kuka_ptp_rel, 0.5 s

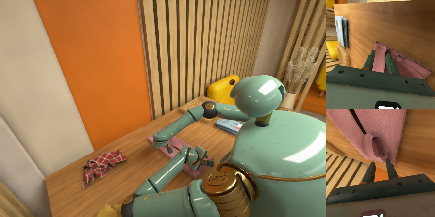R joints 111 -23 -124 55 -139 100 -139, 638 56 815, 59 -42 -69, 0 85 -52, 30. L joints 72 40 -81 137 -137 64 -104, 349 -14 807, 0 -71 -71, 0 71 -71, 31. Torso joints 180. Base. Camera 37 504 1477, 67 -55 -50, -66 -75 -6

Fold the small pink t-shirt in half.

R: PTP_REL {A1 0.97, A2 -0.28, A3 0.34, A4 0.88, A5 0.34, A6 0.86, A7 0.07}
L: PTP_REL {A1 0.64, A2 1.46, A3 0.79, A4 0.88, A5 1.78, A6 0.03, A7 -0.68}
